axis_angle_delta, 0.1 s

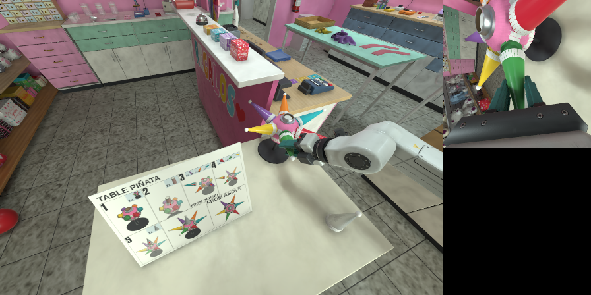R 742 -165 977, 69 15 -70, -56 -51 -66, 32. Base. Head -20 52. Camera 513 169 1400, 58 -21 -79, -34 -94 0

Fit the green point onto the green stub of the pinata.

position: 1.2 -0.6 -0.4; rotation: 0.05 -0.99 0.14 0.1; gripper: 3.1
head: 0.1 -0.1
